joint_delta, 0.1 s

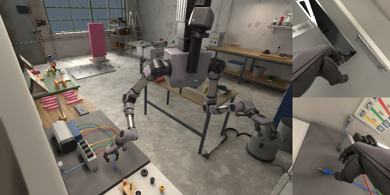R joints -26 34 92 -6 -72 110, 254 -578 65, 5 0 -100, -6 -100 0, 38, tips 15 20 124, 23 73 125, 5 73 125, -11 40 66, -27 37 59. L joints 0 1 128 0 -50 0, 540 276 384, 66 2 -75, -75 1 -66, 38, tips 15 -21 125, 23 -73 125, 5 -73 125, -11 -40 66, -27 -38 59. Torso joints 638. Base. Camera 1057 -501 989, -86 17 -48, 19 98 1

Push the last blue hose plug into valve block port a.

R507478485471558443501t500500500i500500500m500500500r500500500l499500500 L500501500501500500501t500500500i500500500m500500500r500500500l500500500 B500500500
